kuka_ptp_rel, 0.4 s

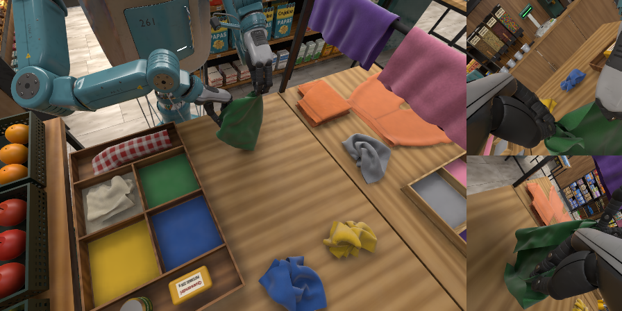R joints 67 24 -65 101 64 -61 -24, 499 17 908, 27 5 -96, 7 99 8, 0, tips 15 42 124, 23 50 125, 3 47 124. L joints 41 8 -23 128 6 -104 20, 517 117 1003, 26 -4 -96, -95 17 -26, 0, tips 14 -44 122, 19 -55 125, 4 -52 124. Torso joints 275. Base. Camera 858 -183 1379, -44 30 -85, 52 86 4

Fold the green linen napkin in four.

R: PTP_REL {A1 1.23, A2 3.78, A3 3.64, A4 5.80, A5 5.56, A6 -4.64, A7 6.88}
R: GRIP(0.2)
L: PTP_REL {A1 -1.38, A2 5.02, A3 0.28, A4 5.05, A5 7.72, A6 2.04, A7 0.71}
